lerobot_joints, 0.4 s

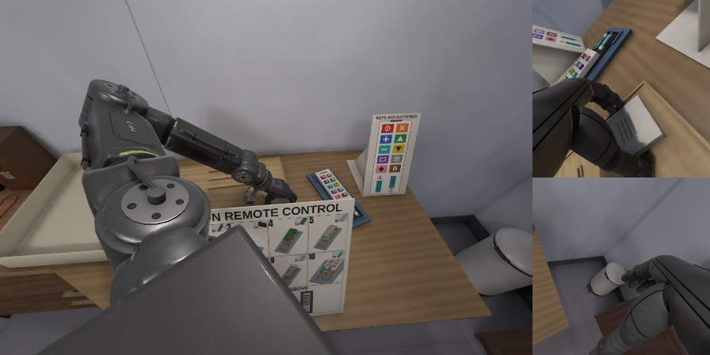R joints 122 49 -98 114 83 -81 66, 505 -161 380, 0 0 -100, 100 0 0, 81, tips 13 -10 103, 18 89 104, 3 89 105, -11 90 102, -24 88 86. L joints 74 92 -115 121 59 -18 9, 360 337 22, 0 0 -100, -84 55 0, 65, tips 13 -1 105, 20 -78 105, 5 -78 105, -8 -34 56, -18 -33 50. Torso joints 693. Base. Head 53 49. Camera 99 62 599, 39 52 -76, 80 -61 0
{"right_j1.pos": 122.2, "right_j2.pos": 49.0, "right_j3.pos": -97.6, "right_j4.pos": 113.7, "right_j5.pos": 82.5, "right_j6.pos": -81.1, "right_j7.pos": 65.6, "right_grip.pos": 100, "right_thumb_x.pos": 12.5, "right_thumb_y.pos": -10.3, "right_thumb_z.pos": 103.3, "right_index_x.pos": 17.8, "right_index_y.pos": 89.0, "right_index_z.pos": 104.3, "right_middle_x.pos": 3.3, "right_middle_y.pos": 89.5, "right_middle_z.pos": 105.3, "right_ring_x.pos": -10.6, "right_ring_y.pos": 89.9, "right_ring_z.pos": 102.2, "right_little_x.pos": -23.7, "right_little_y.pos": 87.8, "right_little_z.pos": 85.8, "left_j1.pos": 73.5, "left_j2.pos": 91.7, "left_j3.pos": -115.2, "left_j4.pos": 120.8, "left_j5.pos": 59.4, "left_j6.pos": -18.0, "left_j7.pos": 9.2, "left_grip.pos": 80, "left_thumb_x.pos": 12.7, "left_thumb_y.pos": -0.5, "left_thumb_z.pos": 104.9, "left_index_x.pos": 19.9, "left_index_y.pos": -77.6, "left_index_z.pos": 104.8, "left_middle_x.pos": 5.3, "left_middle_y.pos": -78.4, "left_middle_z.pos": 105.2, "left_ring_x.pos": -8.1, "left_ring_y.pos": -33.7, "left_ring_z.pos": 55.7, "left_little_x.pos": -17.6, "left_little_y.pos": -32.8, "left_little_z.pos": 50.0, "t1.pos": 692.8, "forward.pos": 0.0, "left.pos": 0.0, "turn_left.pos": 0.0, "pan.pos": 52.7, "tilt.pos": 49.3}

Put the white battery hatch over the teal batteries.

{"right_j1.pos": 122.2, "right_j2.pos": 49.0, "right_j3.pos": -97.6, "right_j4.pos": 113.7, "right_j5.pos": 82.5, "right_j6.pos": -81.1, "right_j7.pos": 65.6, "right_grip.pos": 100, "right_thumb_x.pos": 12.5, "right_thumb_y.pos": -10.3, "right_thumb_z.pos": 103.3, "right_index_x.pos": 17.8, "right_index_y.pos": 89.0, "right_index_z.pos": 104.3, "right_middle_x.pos": 3.3, "right_middle_y.pos": 89.5, "right_middle_z.pos": 105.3, "right_ring_x.pos": -10.6, "right_ring_y.pos": 89.9, "right_ring_z.pos": 102.2, "right_little_x.pos": -23.7, "right_little_y.pos": 87.8, "right_little_z.pos": 85.8, "left_j1.pos": 73.4, "left_j2.pos": 91.8, "left_j3.pos": -115.3, "left_j4.pos": 120.7, "left_j5.pos": 59.7, "left_j6.pos": -17.9, "left_j7.pos": 8.7, "left_grip.pos": 50, "left_thumb_x.pos": 12.8, "left_thumb_y.pos": -5.3, "left_thumb_z.pos": 104.6, "left_index_x.pos": 19.9, "left_index_y.pos": -70.6, "left_index_z.pos": 105.8, "left_middle_x.pos": 5.2, "left_middle_y.pos": -69.8, "left_middle_z.pos": 105.2, "left_ring_x.pos": -8.1, "left_ring_y.pos": -33.7, "left_ring_z.pos": 56.2, "left_little_x.pos": -17.0, "left_little_y.pos": -32.9, "left_little_z.pos": 50.0, "t1.pos": 692.8, "forward.pos": 0.0, "left.pos": 0.3, "turn_left.pos": 0.0, "pan.pos": 52.7, "tilt.pos": 49.3}
